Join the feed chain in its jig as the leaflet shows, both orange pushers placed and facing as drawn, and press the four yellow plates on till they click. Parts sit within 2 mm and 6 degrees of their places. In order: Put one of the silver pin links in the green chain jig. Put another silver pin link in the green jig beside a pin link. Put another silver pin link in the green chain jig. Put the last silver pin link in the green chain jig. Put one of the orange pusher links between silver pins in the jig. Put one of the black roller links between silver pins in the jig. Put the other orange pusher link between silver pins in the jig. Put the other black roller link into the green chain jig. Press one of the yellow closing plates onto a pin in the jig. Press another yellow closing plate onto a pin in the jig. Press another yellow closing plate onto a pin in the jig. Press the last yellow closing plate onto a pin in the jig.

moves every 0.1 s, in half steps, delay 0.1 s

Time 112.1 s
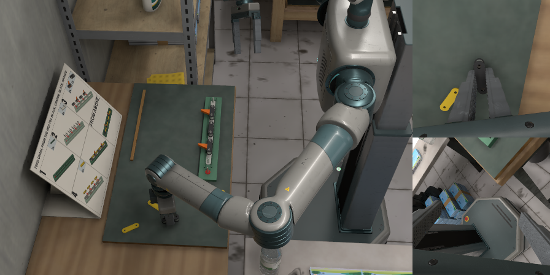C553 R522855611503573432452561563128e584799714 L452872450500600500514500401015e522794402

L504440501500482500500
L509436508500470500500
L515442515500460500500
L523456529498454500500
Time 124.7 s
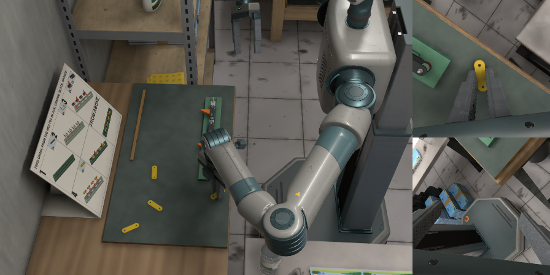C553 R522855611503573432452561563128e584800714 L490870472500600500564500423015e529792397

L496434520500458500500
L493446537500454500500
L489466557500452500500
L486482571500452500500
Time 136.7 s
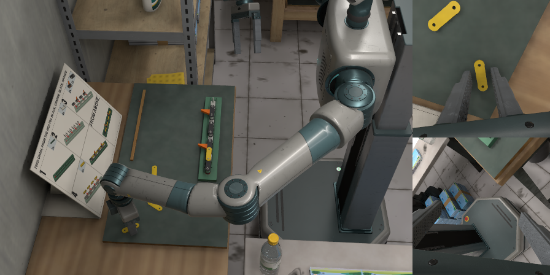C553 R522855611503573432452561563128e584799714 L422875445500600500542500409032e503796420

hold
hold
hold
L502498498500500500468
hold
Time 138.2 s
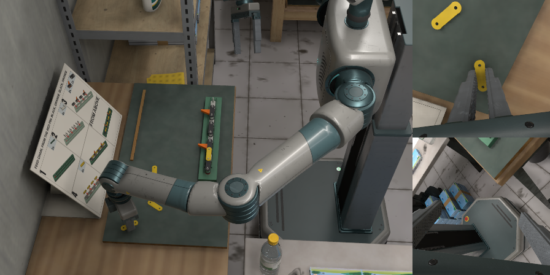C553 R522855611503573432452561563128e584799714 L422869445500600499542500409015e503794420

L532436537500480500500
L547460554500472498500
L556482570500468498500
L559494577502466498500
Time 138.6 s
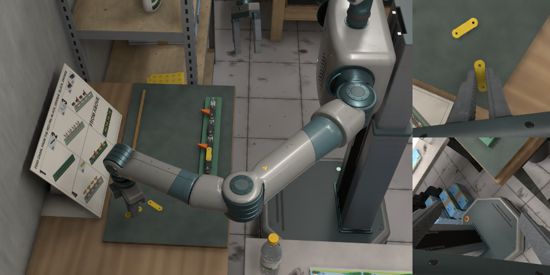C553 R522855611503573432452561563128e584799714 L428859453500600499556499417015e506788417

L560498579502466498500
L564500580502466498500
L565498584500466498500
L565498586500466500500e495496507
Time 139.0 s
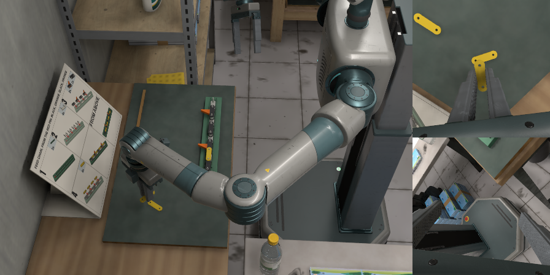C553 R522855611503573432452561563128e584799714 L439859467500600499571500430015e507789416

L561498583500466500500e489494512
L560500579502466498500e487498514
L563498575502466498500e487498516
L565496576502466498500
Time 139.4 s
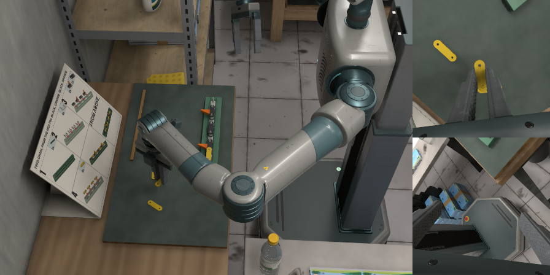C553 R522854611503573432452561563128e584799714 L448859480500600499583500444015e506788417

L567496576500466500500
L564496578500466498500
L567496576500466498500
L567498576500466498500
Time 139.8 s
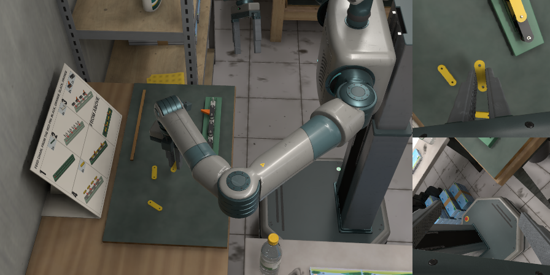C553 R522855611503573432452561563128e584799714 L459859493500600499593500462015e503787420

L568500578500466500500
L570502579502466500500e469500545
L568500580502470500500e469496545
L568496580502474498500
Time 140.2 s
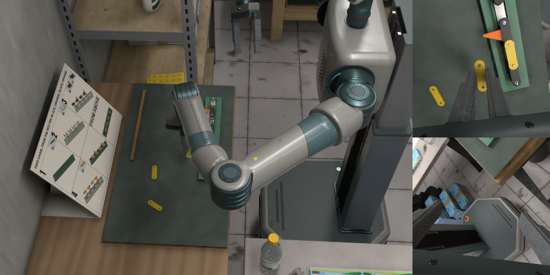C553 R522854611503573432452561563128e584799714 L470859507500600499598500482015e498788426

L566496580500482498500
L564498578
L556506566
L546516548
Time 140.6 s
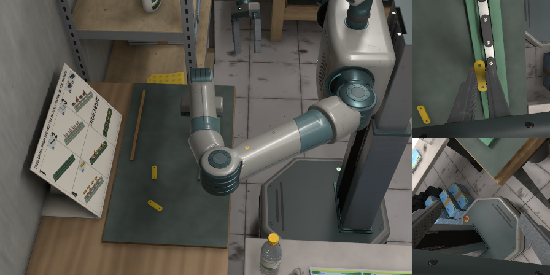C553 R522855612503573432452561563128e584800714 L481859521500600499600500492015e492787436

L527520528
L512520511
L504516503
L500512498
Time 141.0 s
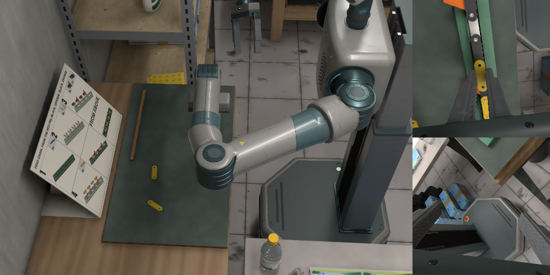C553 R522855611503573432452561563128e584800714 L485862526500600499600500492015e489789441

L500508498
L500506498
L502504498
L502504498
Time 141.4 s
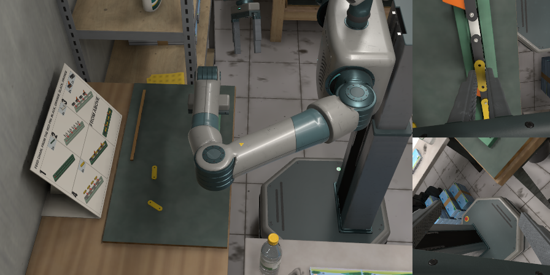C553 R522855611503573432452561563128e584800714 L485864526501600500600499492015e489791442

hold
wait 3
L501498496
L501500496
hold
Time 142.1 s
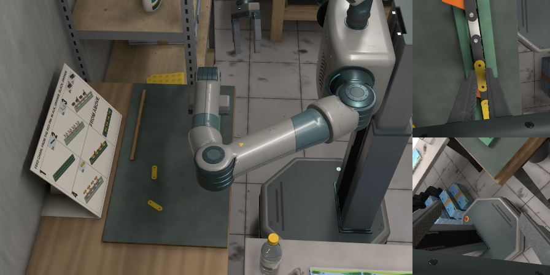C553 R522855611503573432452561563128e584800714 L485865526500600500600500492015e489791442

L500502498
L500502498
L500504498
L500504498
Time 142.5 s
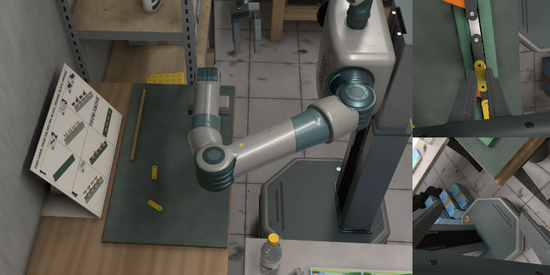C553 R522855611503573432452561563128e584800714 L485865526500600500600500492015e489791441

hold
hold
hold
L502498498
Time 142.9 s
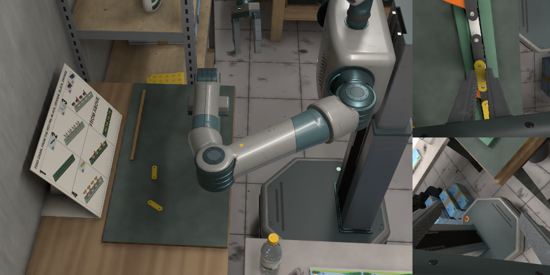C553 R522855611503573432452561563128e584800714 L485866526500600500600499492015e489792441

hold
L504498499
L504500499
hold
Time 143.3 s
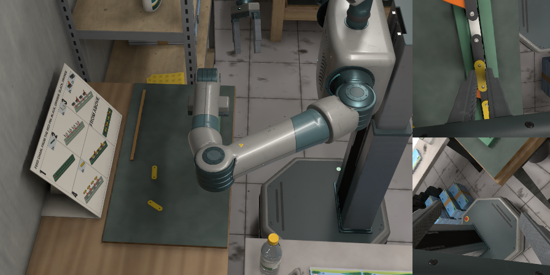C553 R522855611503573432452561563128e584800714 L485866526500600500600500492015e489792441

hold
L502500498
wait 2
L502500498
L502502498
L503506496
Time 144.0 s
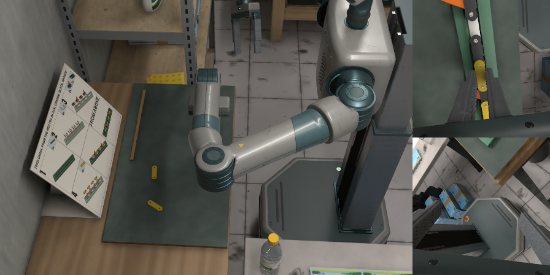C553 R522855611503573432452561563128e584800714 L485866526500600500600500492015e489792442

L503508496
L503508496
L503510496
L503512496
L503514496
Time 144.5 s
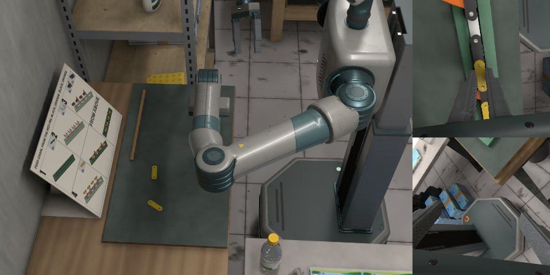C553 R522855611503573432452561563128e584800714 L485867526500600500600500492015e489793441

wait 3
L503510496
L503506496
L505500497
L504496499
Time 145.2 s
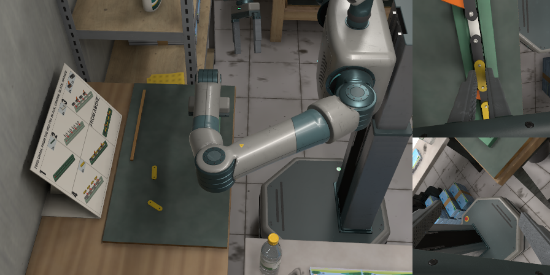C553 R522855612503573432452561563128e583800714 L485867526500600500600500492015e489793441

L504494499
L502494498
L502492498
hold
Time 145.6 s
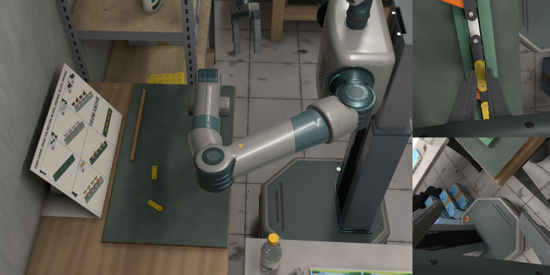C553 R522855611503573432452561563128e584800714 L485867526500600500600500492015e489792442

hold
hold
L502498498
L503500496
L503502496
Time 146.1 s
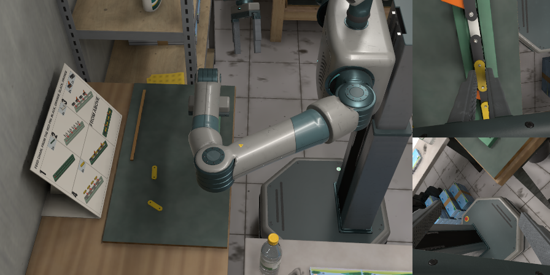C553 R522855611503573432452561563128e584800714 L485866526500600500600500492015e489792441

hold
L502502498
hold
hold
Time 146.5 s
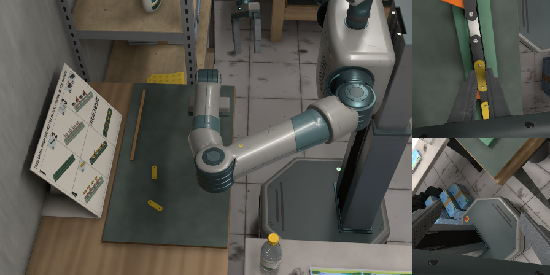C553 R522855612503573432452561563128e584800714 L485867526500600500600500492015e489793441

hold
L502498498500500500517
hold
hold
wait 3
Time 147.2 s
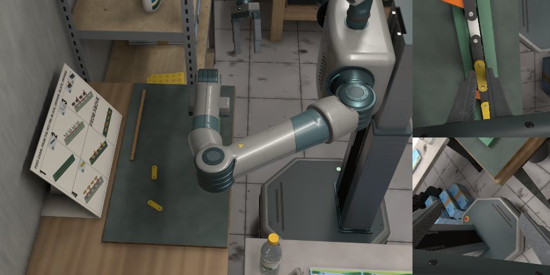C553 R522855611503573432452561563128e584800714 L485867526500600500600500492031e489793441

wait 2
L500492498
L500484498
L496470491
L490462478500498500500
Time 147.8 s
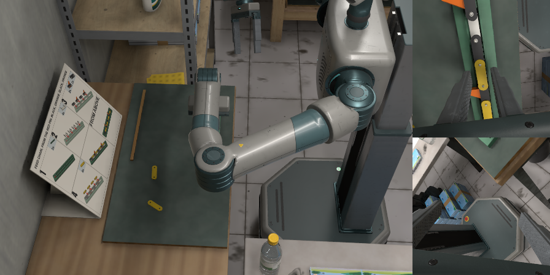C553 R522855611503573432452561563128e584800714 L485865526500600500600500492032e489792442

L472468454500490500500e520476461
L456482430500480500500e529486443
L443494416500470500500e537494434
L436498408500462500500e542498433
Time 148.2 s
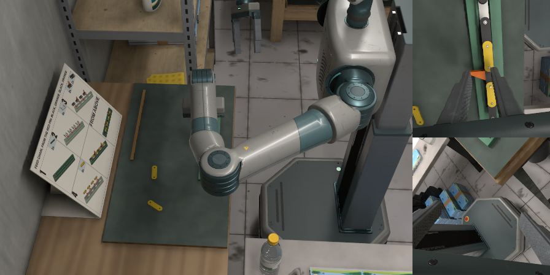C553 R522854612503573432452561563128e584799714 L480861518500600500600500499032e492788436

L436500410500458500500
L435498414500456500500
L439498417500458502500
L441498417500458502500
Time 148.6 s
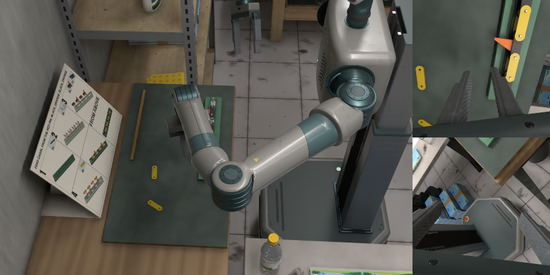C553 R522855611503573432452561563128e584799714 L468861503501600500597499523032e499788425

L443498414500456502500
L441498413500456502500
L437496413500456502500
Re496506499 L434496412500456502500e516494481
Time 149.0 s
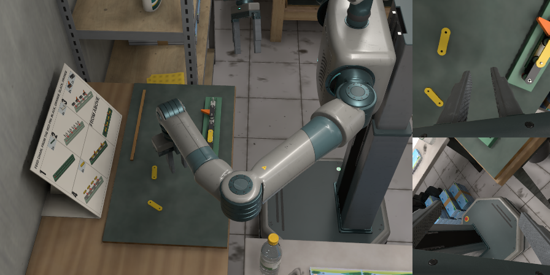C553 R522855611503573432452561563128e584799714 L458861488501600501588499548032e505789418

L432494411498456500500
L434496412498456500500
L435506416500458502500
L441520423500460502500
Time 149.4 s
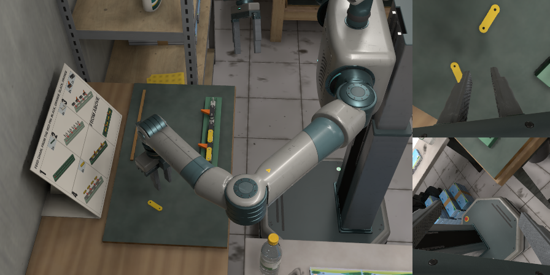C553 R522854611503573432452561563128e584799714 L445860472501600500570499571032e508788415

L462540446500472502500
L481552470498484502500
L498548489
L503534496
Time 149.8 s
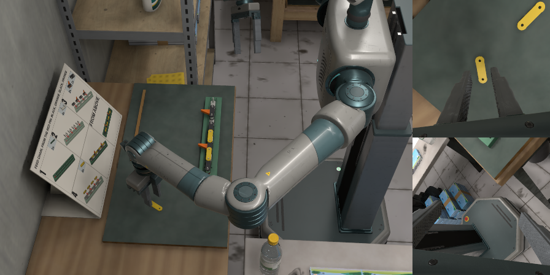C553 R522855611503573432452561563128e584799714 L439868464501600500560499580032e508792414

L502518498
L502506498
hold
hold
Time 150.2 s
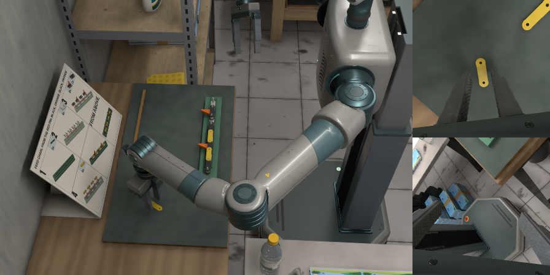C553 R522855611503573432452561563128e584799714 L440871464500600500560500580032e508793414

L504504501
L508512502
L508516502
L506518499
L502514498e495502505
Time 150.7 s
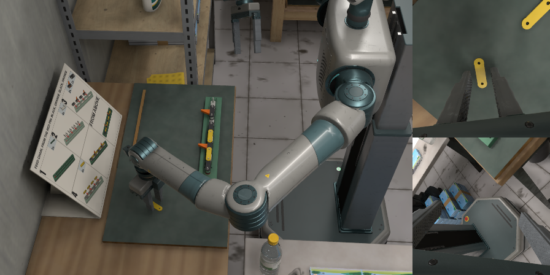C553 R522855611503573432452561563128e584799714 L440873465500600500560500580032e508794414

L502512498
L500508500
L502506500
hold
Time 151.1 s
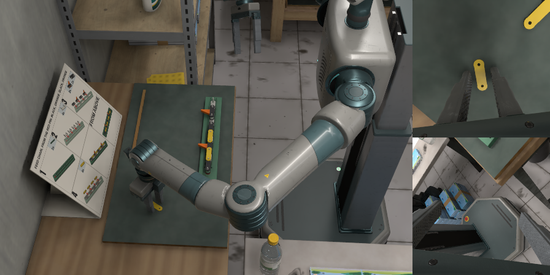C553 R522855611503573432452561563128e584799714 L440875464500600500560500580032e508795414

hold
L502500498502500500468
hold
L500500498500500500500
hold
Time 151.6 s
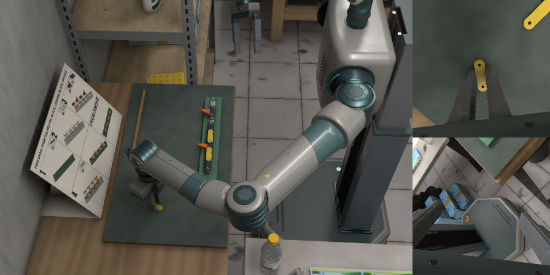C553 R522855611503573432452561563128e584799714 L440875465500600500560500580015e508795414

hold
hold
L500494498
L502484498
L501468496
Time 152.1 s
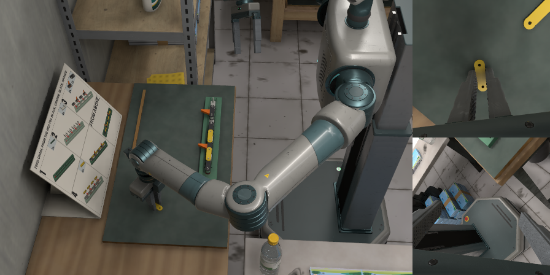C553 R522855611503573432452561563128e584799714 L440875464500600500560500580015e508795414

L503450496
L506432503500506500500
L511422514500514500500
L525436538500524500500
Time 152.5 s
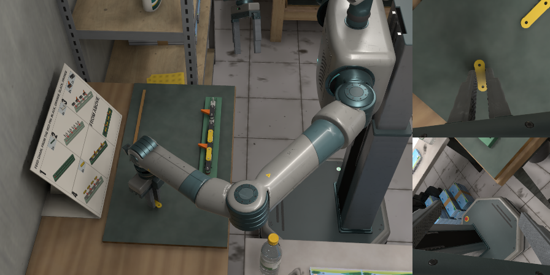C553 R522854611503573432452561563128e584799714 L440867464500600500562500579015e509791413

L540460559500530500500e492478511
L548482577500534498500
L551492585500534498500
L550494587500534498500
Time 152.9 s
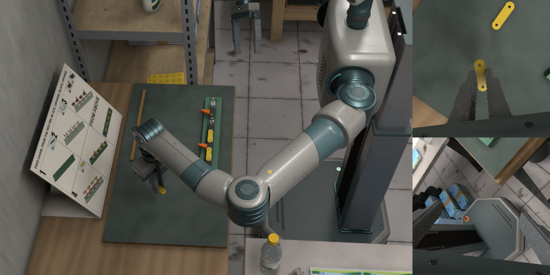C553 R522855611503573432452561563128e584800714 L447860474500600500575500567015e507788415

L550496587500534500500
L552496588500536500500
L554498590502536498500
L554498590502536498500e467494543
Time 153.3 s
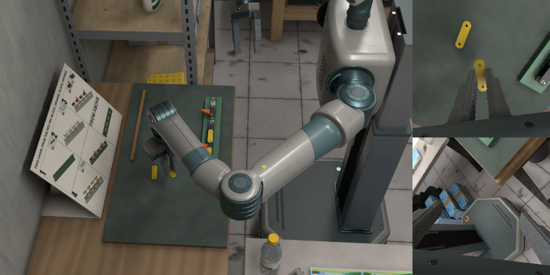C553 R522854611503573432452561563128e584800714 L455859490500600499587501550015e502788421

L552498591502534498500e464496548
L550498589500534500500e464496550
L548498589500536500500e463500554
L551498585500536500500
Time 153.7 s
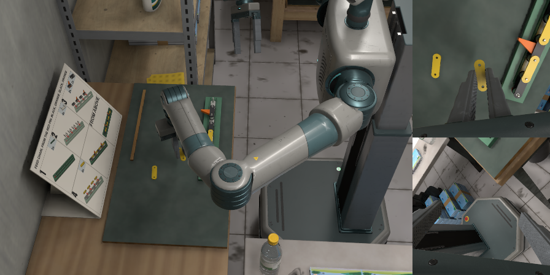C553 R522854611503573432452561563128e584800714 L463859504500600500594500533015e498787427

L551496585500536498500
L555496584502534498500
L559496585502534498500
L559498585502534500500
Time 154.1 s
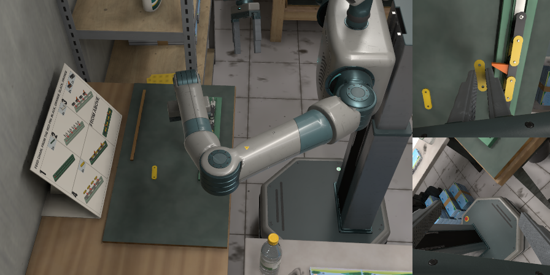C553 R522855611503573432452561563128e584800714 L471859519500600499599500512015e492787437

L557498582500532500500
L553498582500522500500
L550500579e471500576
L542506567e477502565
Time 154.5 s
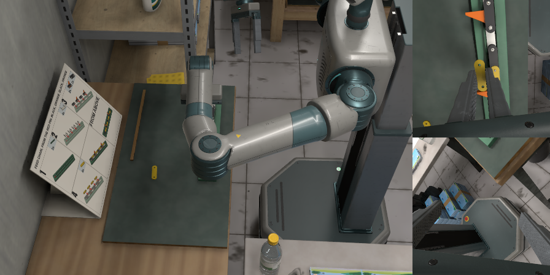C553 R522855612503573432452561563128e584800714 L481859534500600499600500493015e486788449

L533514551e483506554
L519520528
L508520510
L502514500
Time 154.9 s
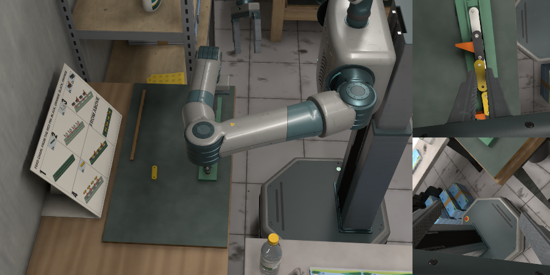C553 R522855612503573432452561563128e584799714 L487861544500600499600500492015e483788460

L502510498
L502506498
L502506500
hold
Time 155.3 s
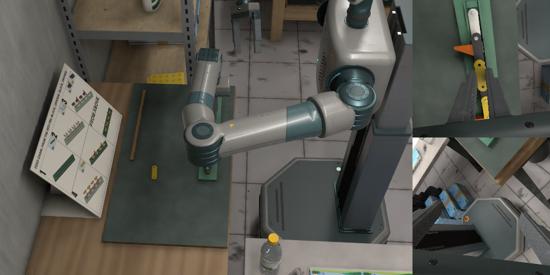C553 R522855611503573432452561563128e584799714 L487863544500600500600499492015e482790460

L500504498
hold
hold
L502498498
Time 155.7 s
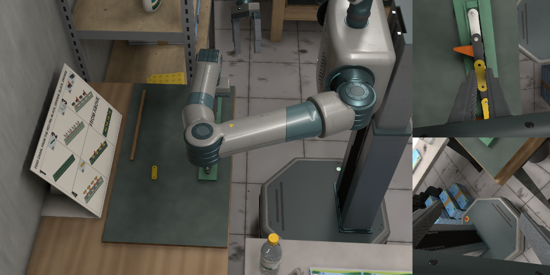C553 R522855612503573432452561563128e584799714 L487864544501600500600499492015e482791460

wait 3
L502500498
L502502498
L502504498
L502504498
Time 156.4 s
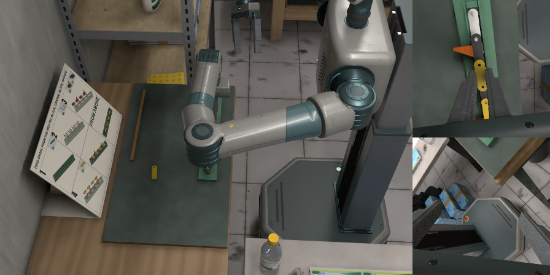C553 R522855611503573432452561563128e584799714 L487865544500600500600500492015e482791460

L502504498
L502504498
L502504498
hold
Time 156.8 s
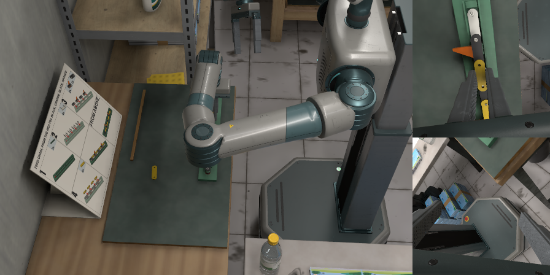C553 R522855611503573432452561563128e584799714 L487866545500600500600500492015e482791460

hold
hold
L503502496
L503504496
L501506496
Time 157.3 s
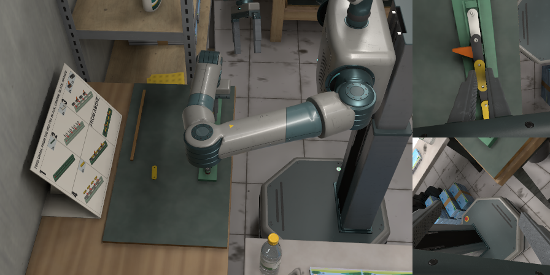C553 R522855611503573432452561563128e584799714 L487866545500600500600500492015e482792460

L501506496
L500506498
L500510498
L500512498
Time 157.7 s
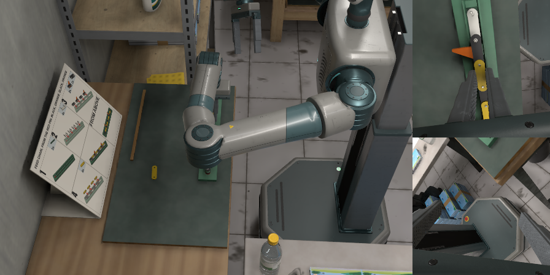C553 R522855612503573432452561563128e584799714 L487867545500600500600500492015e482792460

L500516498
hold
hold
hold
